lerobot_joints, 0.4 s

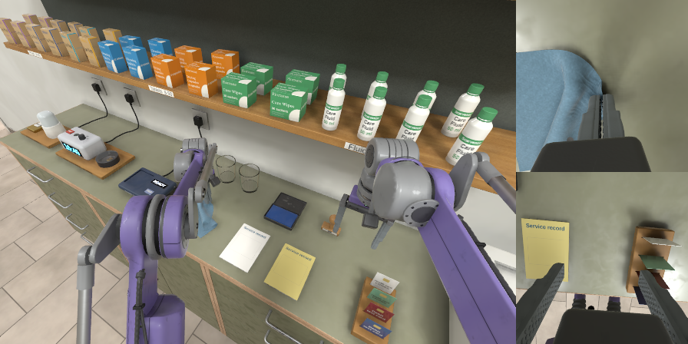R joints -23 13 86 -3 83 23, 450 13 211, 0 0 -100, 0 -100 0, 80. L joints 34 38 107 6 83 45, 486 519 23, 3 -1 -100, 98 -18 3, 2. Torso joints 290. Camera 32 42 726, 65 37 -67, 50 -87 0
{"right_j1.pos": -22.5, "right_j2.pos": 13.0, "right_j3.pos": 85.6, "right_j4.pos": -2.9, "right_j5.pos": 83.0, "right_j6.pos": 22.7, "right_grip.pos": 100, "left_j1.pos": 34.1, "left_j2.pos": 38.2, "left_j3.pos": 107.2, "left_j4.pos": 5.6, "left_j5.pos": 82.7, "left_j6.pos": 44.9, "left_grip.pos": 2, "t1.pos": 290.5}

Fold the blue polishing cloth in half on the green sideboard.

{"right_j1.pos": -22.6, "right_j2.pos": 13.0, "right_j3.pos": 85.7, "right_j4.pos": -2.9, "right_j5.pos": 83.0, "right_j6.pos": 22.7, "right_grip.pos": 100, "left_j1.pos": 39.9, "left_j2.pos": 33.1, "left_j3.pos": 105.5, "left_j4.pos": 14.1, "left_j5.pos": 81.5, "left_j6.pos": 27.4, "left_grip.pos": 1, "t1.pos": 290.6}
